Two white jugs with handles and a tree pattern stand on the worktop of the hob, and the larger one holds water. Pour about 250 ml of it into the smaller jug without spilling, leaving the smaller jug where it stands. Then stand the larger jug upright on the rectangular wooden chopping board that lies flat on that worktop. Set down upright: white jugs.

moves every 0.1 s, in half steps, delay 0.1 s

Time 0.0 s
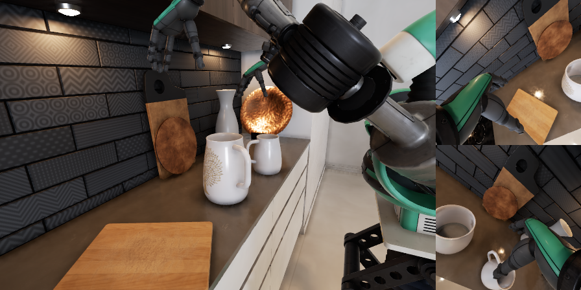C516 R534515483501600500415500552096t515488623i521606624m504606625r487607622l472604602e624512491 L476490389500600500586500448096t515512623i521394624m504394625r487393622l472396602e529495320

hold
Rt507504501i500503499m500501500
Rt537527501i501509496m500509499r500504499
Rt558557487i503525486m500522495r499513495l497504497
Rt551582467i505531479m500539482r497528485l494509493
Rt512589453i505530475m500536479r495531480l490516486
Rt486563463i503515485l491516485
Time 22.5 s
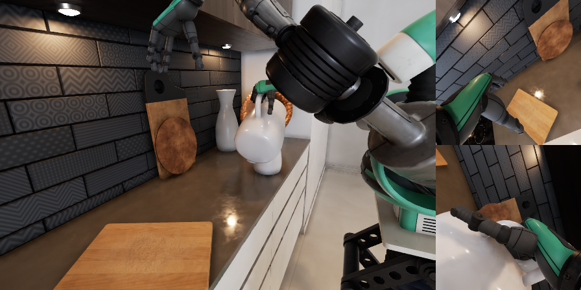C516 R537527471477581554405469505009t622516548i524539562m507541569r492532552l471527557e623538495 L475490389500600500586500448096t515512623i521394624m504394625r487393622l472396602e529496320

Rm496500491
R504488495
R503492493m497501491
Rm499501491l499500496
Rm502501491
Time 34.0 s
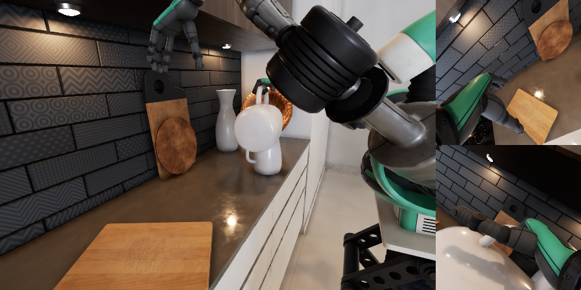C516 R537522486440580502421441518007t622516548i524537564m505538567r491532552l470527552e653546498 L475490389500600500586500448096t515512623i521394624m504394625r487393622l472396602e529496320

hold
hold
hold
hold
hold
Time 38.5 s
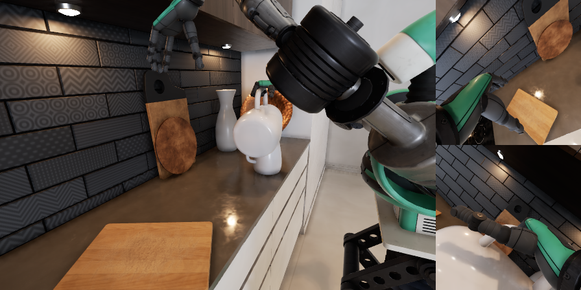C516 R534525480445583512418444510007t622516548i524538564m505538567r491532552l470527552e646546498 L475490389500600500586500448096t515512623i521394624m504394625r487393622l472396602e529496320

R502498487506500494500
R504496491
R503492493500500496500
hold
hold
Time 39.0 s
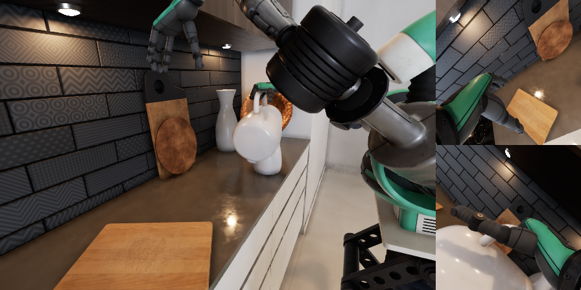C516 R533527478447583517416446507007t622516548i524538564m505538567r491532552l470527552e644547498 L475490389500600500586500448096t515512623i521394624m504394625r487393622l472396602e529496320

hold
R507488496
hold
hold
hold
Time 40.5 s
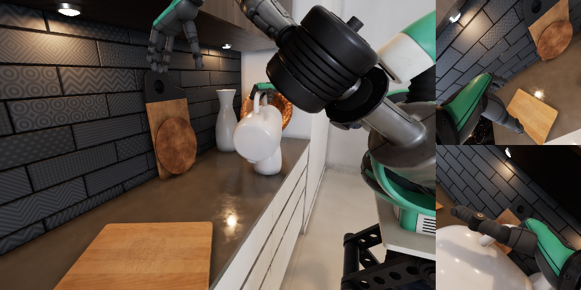C516 R533527478447583517416446507007t622516548i524538564m505538567r491532552l470527552e644547498 L475490389500600500586500448096t515512623i521394624m504394625r487393622l472396602e529496320

hold
hold
hold
hold
hold
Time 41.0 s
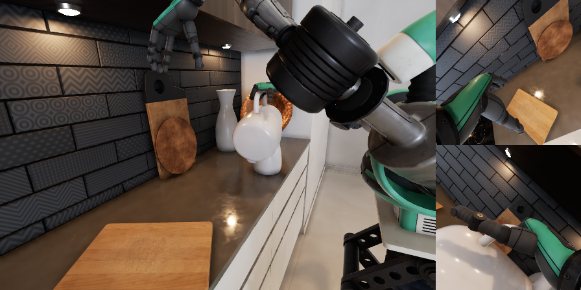C516 R533527478447583517416446507007t622516548i524538564m505538567r491532552l470527552e644547498 L475490389500600500586500448096t515512623i521394624m504394625r487393622l472396602e529496320

hold
hold
hold
hold
R501488490501502494500
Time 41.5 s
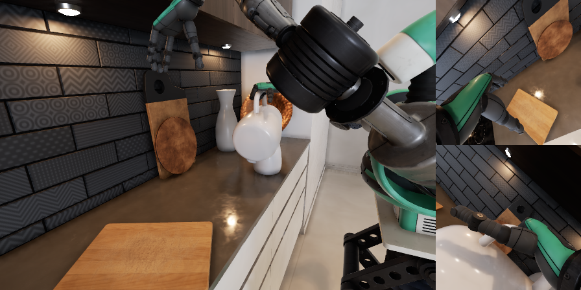C516 R533527478447583517416446507007t622516548i524538564m505538567r491532552l470527552e644547498 L475490389500600500586500448096t515512623i521394624m504394625r487393622l472396602e529496320

R496486482505502492500
R484486467511504491500
R474486455516504488500
R464486438523506484500
R456484426529506482500
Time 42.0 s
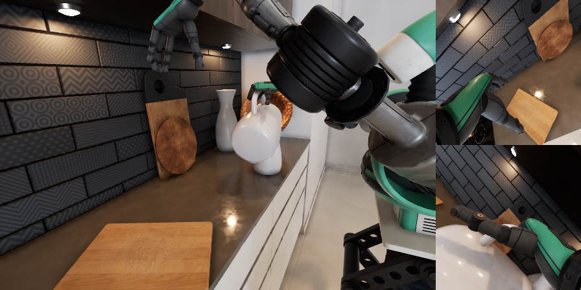C516 R530527474451584525414449504007t622516548i524538563m505538567r491532552l470527552e635545497 L475490389500600500586500448096t515512623i521394624m504394625r487393622l472396602e529496320

R451486417533504482500
R451488413535502481500
R451490410537498480500
R454490411536494482500
R456500414539488487500
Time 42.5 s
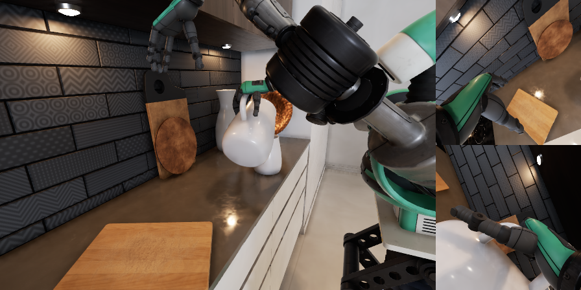C516 R516527454464577553408463492008t622516548i524539562m505538566r491532552l470527553e604535485 L475490389500600500586500448096t515512623i521394624m504394625r487393622l472396602e529496320

R459502415539486490500
R471494426532486492500
R490484457
hold
hold
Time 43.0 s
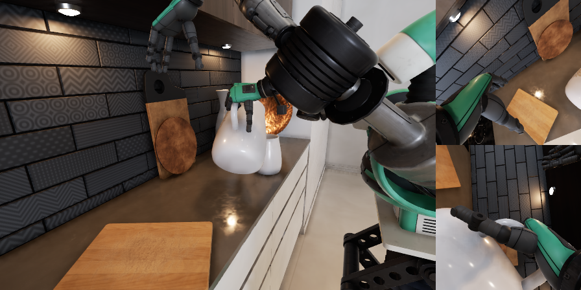C516 R507527438462564567408471475008t622516548i524540561m505538565r492531553l471526555e595531477 L475490389500600500586500448096t515512623i521394624m504394625r487393622l472396602e529496320

R504492491504498500500
R495496477510494496500
R485500457519488493500
R480502444527482490500
R478504431532478492500
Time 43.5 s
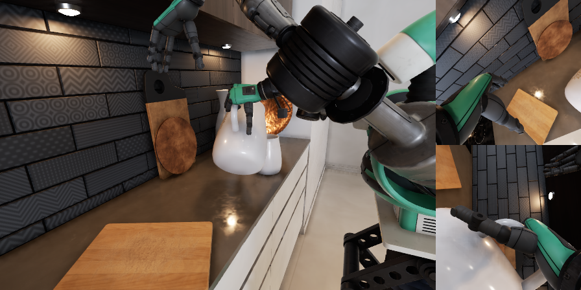C516 R505528434458558570409473468008t622516548i524540561m505538565r492531553l471526555e592530474 L475490389500600500586500448096t515512623i521394624m504394625r487393622l472396602e529496320

R480504426535476495500
R481504424534474498500
R484506428532474499500e480488472
R486506431532474502500e484486474
R488508432533474503500e487488480
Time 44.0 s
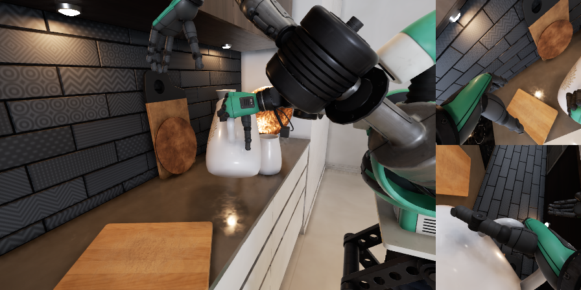C516 R499531418445541572417484446008t622516548i524540561m506538565r492531553l472526555e587529468 L475490389500600500586500448096t515512623i521394624m504394625r487393622l472396602e529496320

R489508434532472506500e489492483
R492512437532470506500e491496485
R493514439530470507500e495498491
R494516440529468508500e496500493
R492520441526466508500e498502497
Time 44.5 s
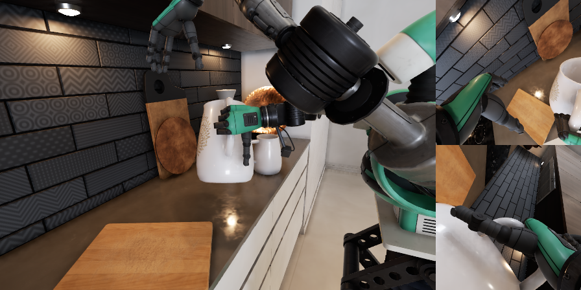C516 R495535401425520564434492425008t622516548i524540561m506538564r492531553l472526556e584529464 L475490389500600500586500448096t515512623i521394624m504394625r487393622l472396602e529496320

R491520444524466509500e498502497
R490522445525466510500e499504498
R490526445526464512500e497506495
R488528446526464512500e496512493
R483530447526466515500e494518490
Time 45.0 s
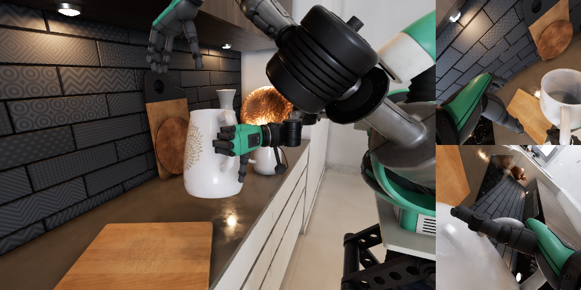C516 R491542385409504541459499409008t622516548i524540561m506537564r492531552l472526556e583533462 L475490389500600500586500448096t515512623i521394624m504394625r487393622l472396602e529496320

R477536444527468516500e488526481
R474540439526468519500e485532472
R470542436527472521500
R465540437524476520500e490576450
R468536445522484517500e496584444
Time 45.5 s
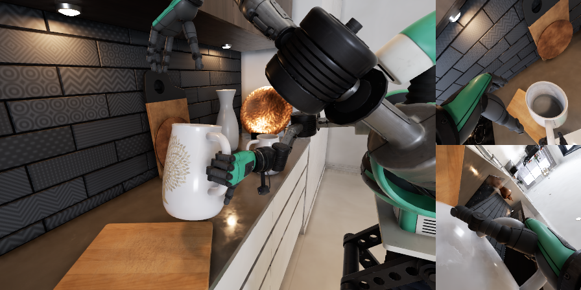C516 R484553369402487515484508402008t622516548i524540561m506537564r492531552l473526556e581545456 L475490389500600500586500448096t515512623i521394624m504394625r487393622l472396602e529496320

R473528456518490514500e498558447
R483512468516494511500e493520462
R491502482515498509500e492500479
R499496491e493488493
Re493480500
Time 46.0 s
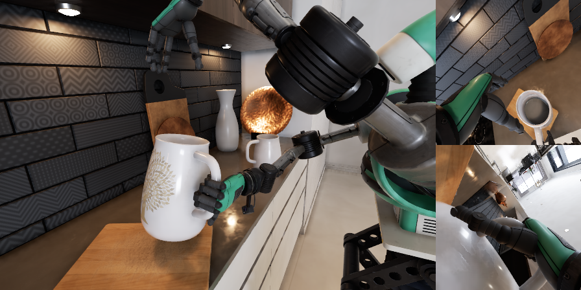C516 R478561359403478505492513401008t622516548i524540561m506537564r492531552l473525556e581561445 L475490388500600500586500448096t515512623i521394624m504394625r487393622l472396602e529496320

Re494478501
R503490498516500507500e493480504
Re493478504
R502492499516500507500e493478504
Re493476504
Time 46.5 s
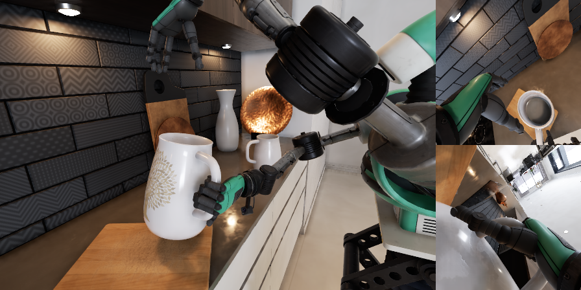C516 R478561359403476506491514401007t622516548i524539561m506537563r492531552l473525556e581562444 L475490389500600500586500448096t515512623i521394624m504394625r487393622l472396602e529496320

R503492498515500505500e493478504
Re491476505
R503490498515498505500e491476505
R503490501515500505500e491476505
R503490501515500505500e493476504
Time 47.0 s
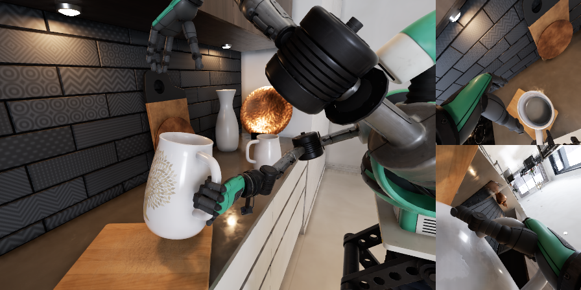C516 R478560358403475505491515402007t622516548i524539561m506537563r492531552l473525556e581562444 L475490389500600500586500448096t515512623i521394624m504394625r487393622l472396602e529496320

Re492476503
R502492499e492476503
Re490476504
Re491476505
R503492498515500505500e491476505
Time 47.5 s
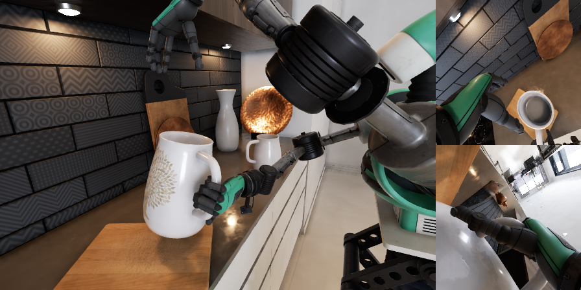C516 R478560358404474505491516402007t622516548i524539561m506537563r492531552l473525556e581562444 L475490389500600500586500448096t515512623i521394624m504394625r487393622l472396602e529496320

Re491476505
hold
R502492499513496502500
R501494497514494500500
R501498494517490497500
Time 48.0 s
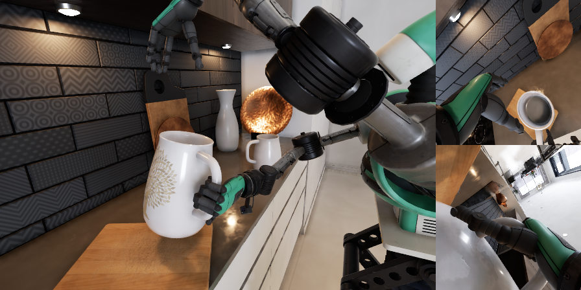C516 R478560358404474504491517402007t622516548i524539561m506537563r492531552l473525556e581562444 L475490389500600500586500448096t515512623i521394624m504394625r487393622l472396602e529496320

R501500490519486493500
R501502490519482493500
R499502491519482493500
R499504491518482491500
R501502490520482490500
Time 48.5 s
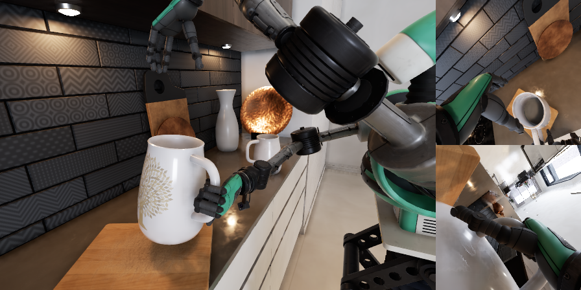C516 R477563356402482491505522403007t622516548i524540561m506537564r492531552l473525556e579557446 L475490389500600500586500448096t515512623i521394624m504394625r487393622l472396602e529496320

R501502490519482493500
R501502490520482495500
R501500490518486496500
R502498492515488498500
R502496496514492500500
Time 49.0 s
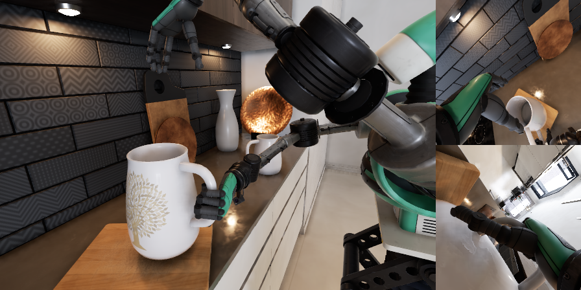C516 R477567353403494476522527406008t622516548i524540562m506537565r492531553l473525558e577548445 L475490389500600500586500448096t515512623i521394624m504394625r487393622l472396602e529496320

R502494499514496503500
R502490499510498505500
hold
hold
hold
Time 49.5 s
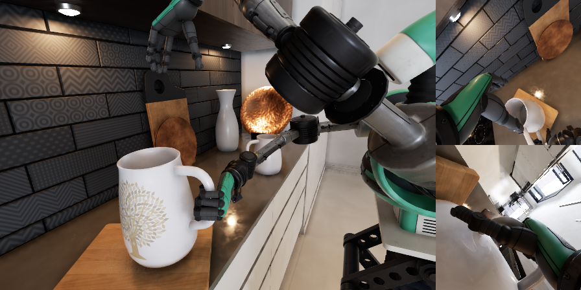C516 R476568352404498471527527408008t622516548i524540562m506538565r492531553l473525558e576546444 L475490389500600500586500448096t515512623i521394624m504394625r487393622l472396602e529496320

R506492501
R507496503508500509500
R508498505
R507500507504500510500
R507498507
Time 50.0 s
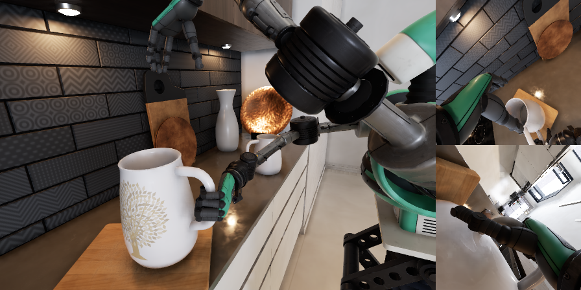C516 R477568353404498471527527408008t622516548i524540562m506538565r492531553l473525558e577547445 L475490389500600500586500448096t515512623i521394624m504394625r487393622l472396602e529496320

R509500506505500511500
R508498502506498510500
R506500501
R504500500508500509500
R503502498
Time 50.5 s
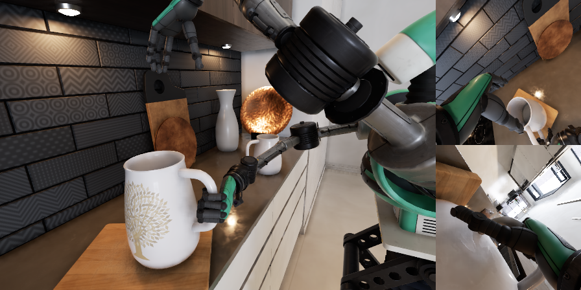C516 R478570354404496471527525407008t622516548i524540562m506538565r492531553l473525558e578553446 L475490389500600500586500448096t515512623i521394624m504394625r487393622l472396602e529496320

R503502498508500509500
R504502500
R504502500
R504502500
R503506501
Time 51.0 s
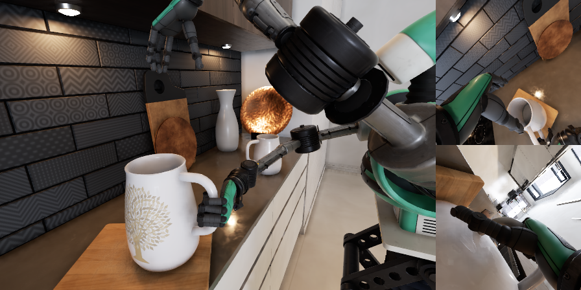C516 R478573354404495471527524407008t622516548i524540562m506538565r492531553l473525558e579556446 L475490389500600500586500448096t515512623i521394624m504394625r487393622l472396602e529496320

R501490502
hold
hold
hold
hold
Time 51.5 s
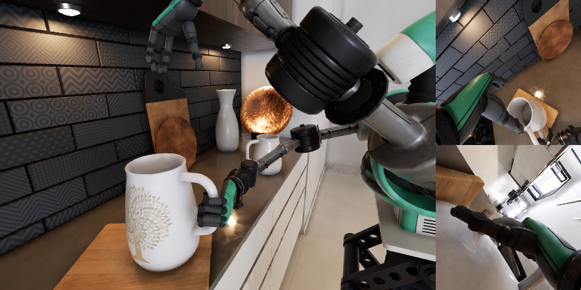C516 R478573354404495471527525407008t622516548i524540562m506538565r492531553l473525558e579555446 L475490389500600500586500448096t515512623i521394624m504394625r487393622l472396602e529496320

hold
R503504501498500501500t489533520i499512514m499516514r496515518l498517504
R503510501t466563531i499526530m499530532r495537538l497533520
Rt447572529i500549538m500555540r496552546l495540524
R501510497i503553528m500544532r499554533l492539522
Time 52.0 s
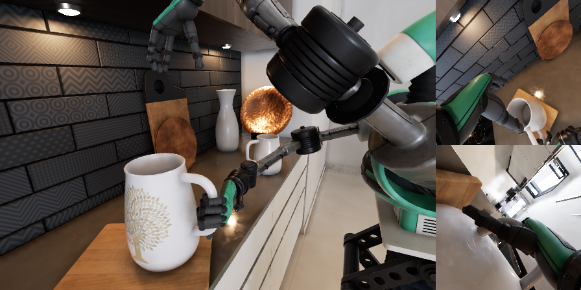C516 R478573354404496472527521406000t614544565i523550577m505550580r489542572l472537566e579557446 L476490389500600500586500448096t515512623i521394624m504394625r487393622l472396602e529496320

R500506496t470526505i505540513m500521514r499522515l493524509
Rt480513503i504520502m500500504r500501504l494517504
Rt486507502i499489501m500494500r500490501l496509502
Rt482508501i497481501m500497500r500494500l501499503
Rt496501501i497481501l506488502
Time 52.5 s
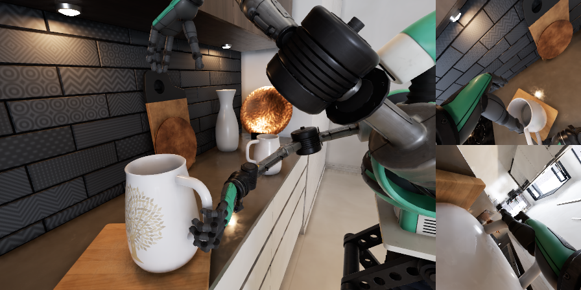C516 R478574354404495471527524407000t570593579i526601606m505586611r487581606l463581589e579557445 L475490388500600500586500448096t515512623i521394624m504394625r487393622l472396602e529496320

Rt499500500i499497503m500502502
Rt501501498i500523507m500517508r499507504l502494502
Rt494507496i502545501m500540508r498530509l499511507
Rt492507497i502547492m499555495r497552501l496531506
R499500503t493505499i502532486m499546487r497553489l494544495
